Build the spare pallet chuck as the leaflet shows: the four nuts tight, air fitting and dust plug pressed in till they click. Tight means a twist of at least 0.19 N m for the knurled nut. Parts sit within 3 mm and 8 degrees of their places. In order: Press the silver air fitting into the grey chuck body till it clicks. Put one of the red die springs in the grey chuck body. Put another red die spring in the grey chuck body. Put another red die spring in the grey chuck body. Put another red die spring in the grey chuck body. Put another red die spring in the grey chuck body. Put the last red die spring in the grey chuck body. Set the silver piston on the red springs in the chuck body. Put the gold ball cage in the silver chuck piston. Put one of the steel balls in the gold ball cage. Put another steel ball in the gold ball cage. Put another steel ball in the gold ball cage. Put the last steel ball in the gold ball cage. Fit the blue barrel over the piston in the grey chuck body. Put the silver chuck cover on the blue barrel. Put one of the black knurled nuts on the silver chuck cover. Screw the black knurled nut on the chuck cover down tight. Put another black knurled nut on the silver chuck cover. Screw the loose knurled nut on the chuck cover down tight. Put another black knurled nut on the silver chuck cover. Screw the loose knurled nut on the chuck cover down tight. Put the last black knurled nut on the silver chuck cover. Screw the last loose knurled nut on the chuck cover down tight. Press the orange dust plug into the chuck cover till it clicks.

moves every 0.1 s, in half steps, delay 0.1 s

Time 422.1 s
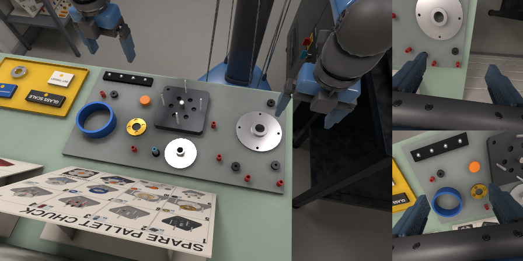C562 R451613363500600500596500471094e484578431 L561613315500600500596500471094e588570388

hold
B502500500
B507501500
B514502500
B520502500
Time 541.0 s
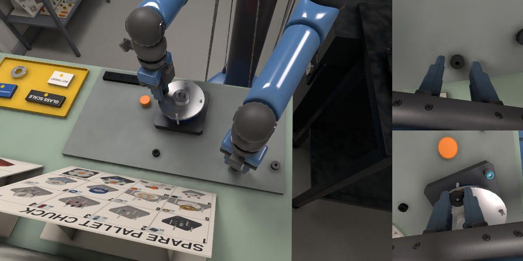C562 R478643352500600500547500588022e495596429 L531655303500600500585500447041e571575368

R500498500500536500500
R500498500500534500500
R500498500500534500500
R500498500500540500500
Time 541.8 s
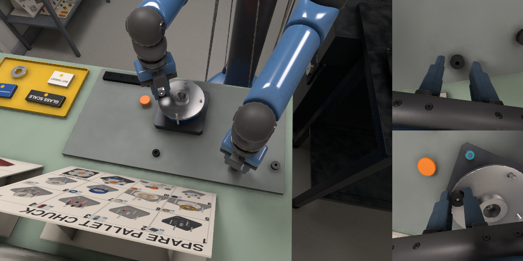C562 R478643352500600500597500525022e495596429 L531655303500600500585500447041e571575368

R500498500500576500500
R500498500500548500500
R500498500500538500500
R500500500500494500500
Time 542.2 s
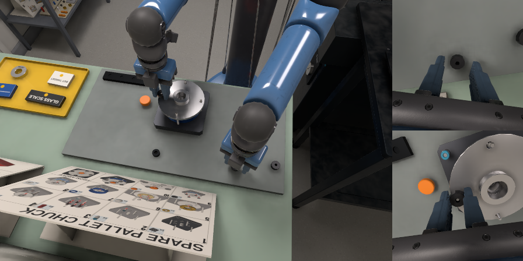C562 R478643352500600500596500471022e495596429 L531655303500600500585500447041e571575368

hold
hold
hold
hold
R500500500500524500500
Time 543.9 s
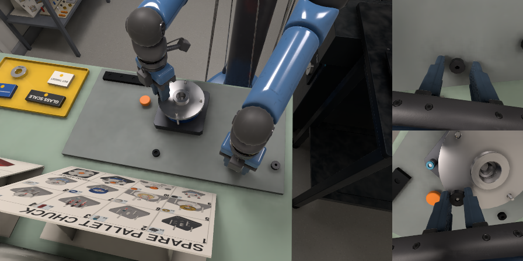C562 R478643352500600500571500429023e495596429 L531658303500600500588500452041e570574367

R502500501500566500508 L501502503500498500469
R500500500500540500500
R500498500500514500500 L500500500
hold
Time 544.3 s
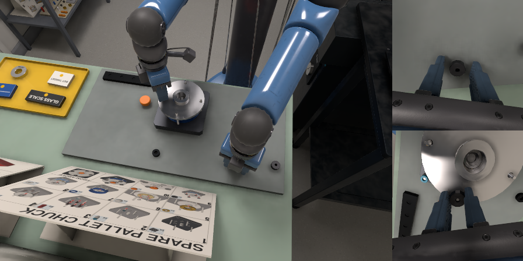C562 R478643352500600500534500406029e495596429 L531660303500600500589500455041e570574367

R500500500
hold
hold
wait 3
R499486502500498500509 L495494509500488500500
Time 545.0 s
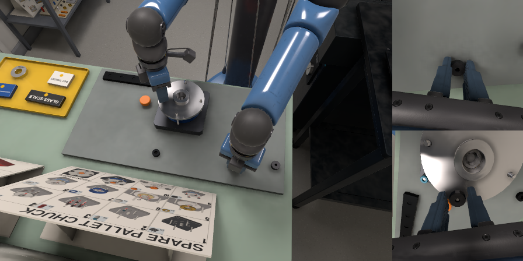C562 R478643352500600500533500406032e495596429 L531660303500600500589500455022e570573366

R497472505500492500500 L490486517500472500500
R490466513500474500500 L484476532500450500500
R482468524500456500500 L476466546500430500500
R475478532500440500500 L472462553500418500500
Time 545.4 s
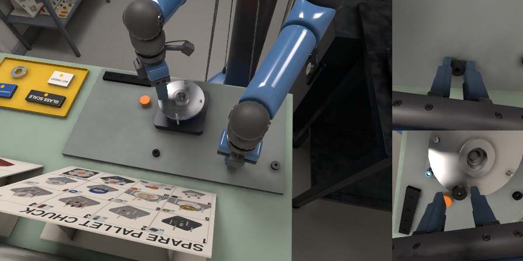C562 R477638353500600500542500409041e495596429 L529657306500600500597500476022e571577371

R470494536500428500500 L471462555500414500500
R469508538500422500500 L471464555500414500500
R470522536500424500500 L471464555502414501500
R474540533500432500500 L472464553502414501500
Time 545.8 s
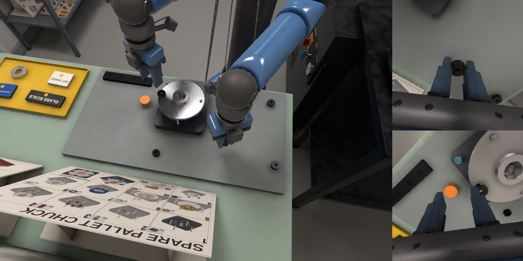C562 R471636361500600500582500443041e495597435 L522648318500600500592500539022e572584381

R477552528500442500500 L472464553503414499500
R484544521502458501500 L472466553501412498500
R490528513501474503500 L471470555500412500500
R496512507499488502500 L471476555500414500500
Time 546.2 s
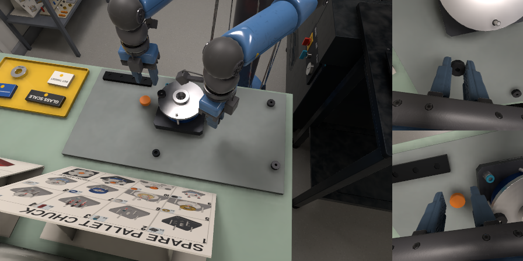C562 R466646367501600500599499483041e495598440 L516640330500600500547500588022e571587388

L472486553502416501500
R500500500 L475494548502422501500
L479498541500432500500
L486502529500452500500
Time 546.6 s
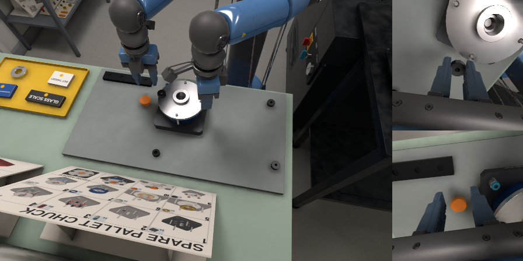C562 R465647368500600500599500489041e496598441 L509637342500600500485500599022e570588393

L492506518502472501500
L496504507502488501500
hold
hold
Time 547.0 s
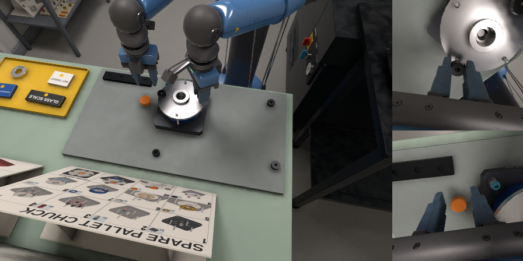C562 R465647368500600500599500489041e496598441 L507638347500600501461499592022e570589395

hold
L499504502
L499508502
L500510500
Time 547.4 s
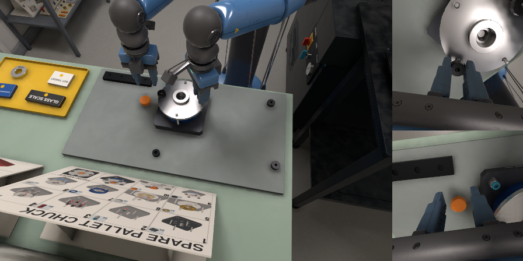C562 R465647368500600500599500489041e496598441 L507638347500600501461499592022e570589395

L500510500
L500506500
L500502500
hold
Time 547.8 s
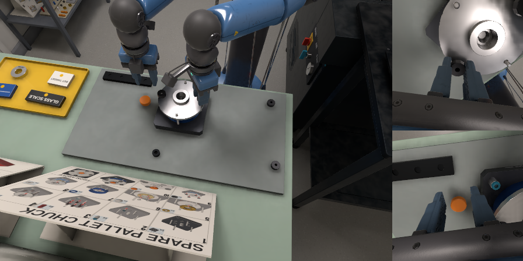C562 R465647368500600500599500489041e496598441 L507640346500600501461499592022e570589395

hold
L500504500
L500510500498506499500
L500508500498542499500
L502502501500580500500
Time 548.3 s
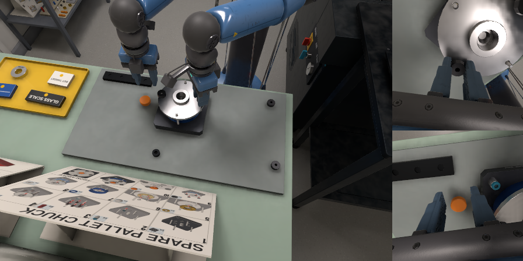C562 R465647368500600500599500489041e496598441 L507641346500600500467500595022e570589395

L502502501500594500500
L502502501500598500500
L502502501500598500500
L502502501500598500500
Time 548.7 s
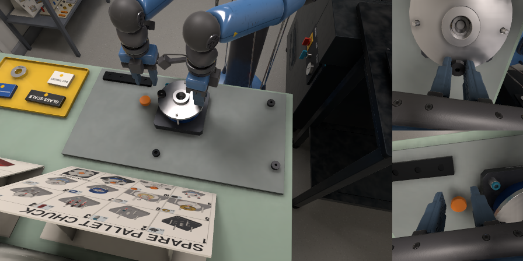C562 R465647368500600500599500489041e496598441 L507641347500600500538500593022e570589395

L500502500500600500500
L500502500500600500500
L500502500500598500500
L500502500500590500510
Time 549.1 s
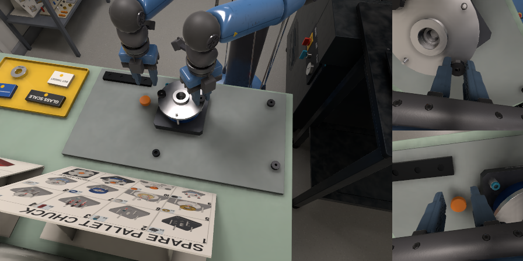C562 R465647368500600500599500489041e496598441 L507641347500600500591500541022e570589395

L500502500500556500500
L500502500500520500500
hold
hold
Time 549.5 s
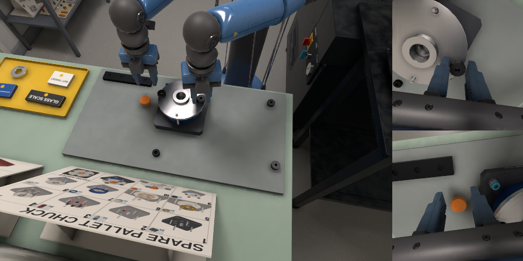C562 R465647368500600500599500489041e496598441 L507642347500600500600500507032e570589395

hold
hold
L505498496
L508498491
hold
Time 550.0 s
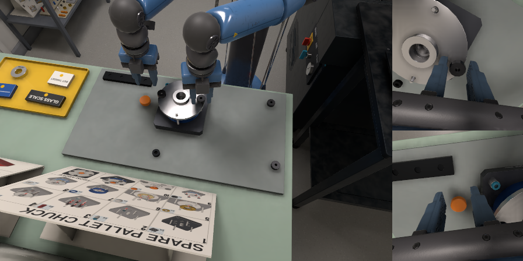C562 R465647368500600500599500489041e496598441 L507642346500600500600500507032e570589395

L502500497
hold
hold
L503498506
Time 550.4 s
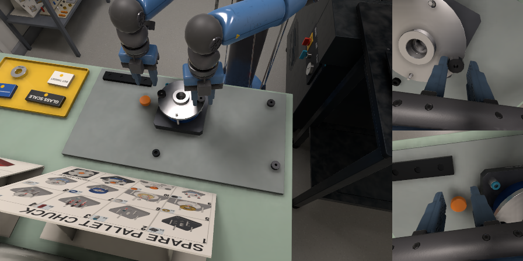C562 R465647368500600500599500489041e496598441 L508642345500600500600500507032e570589394

L506498513
L504500521
L505500528
L511500529
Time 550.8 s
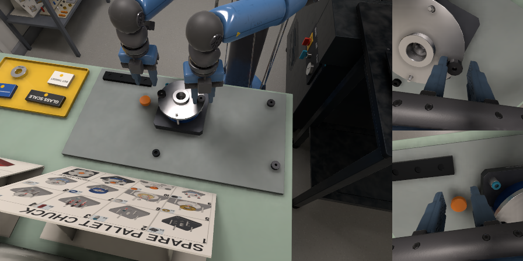C562 R465648368500600500599500489041e496598441 L508641347500600500600500507033e572590396

L519500527
L528502519
L535502507
L534502489
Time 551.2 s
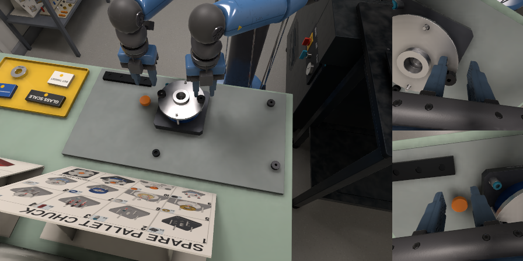C562 R465648368500600500599500488041e496598441 L510641353499600500600501506033e575592400

L525502477
L515502467
L503502463
R498502496 L496502463
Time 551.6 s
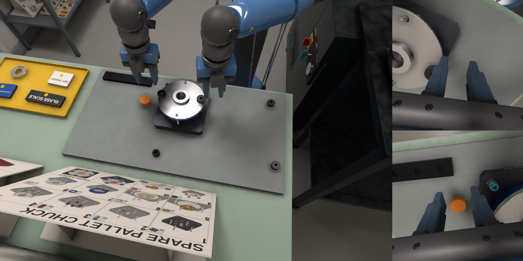C562 R466647368500600500599500489041e496598441 L516641350500600501600500507032e577593399

L494500466
L491500472
L483500477
L472500484
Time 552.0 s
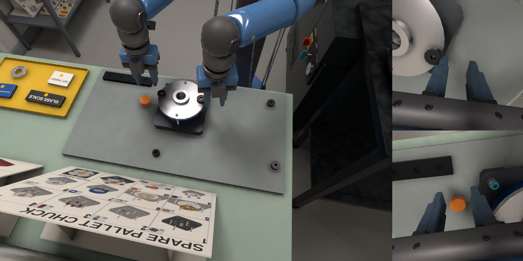C562 R466647368500600500599500489041e496598441 L516642343501600501600499507030e575591395

L464500495
L466500511
L475500523
L486500536
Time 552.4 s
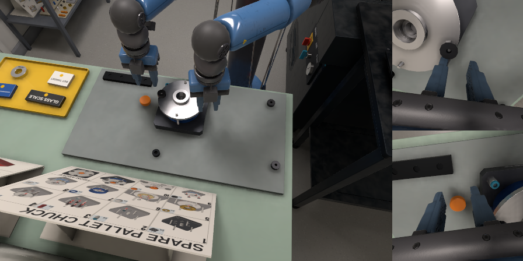C562 R466648367500600500599500489041e496598441 L511642340501600500600499508032e571589393

L498500540
L501500538
L504500533
L510500527
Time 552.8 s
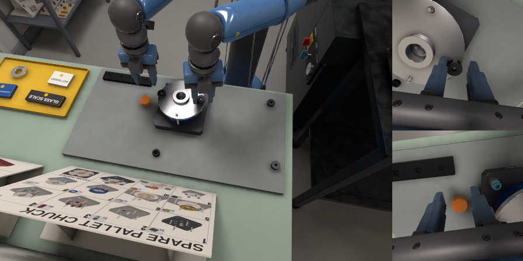C562 R465647368500600500599500488041e496598441 L508642348500600500600500507034e572590396

L518500522
L528500516
L535502507
L536502490
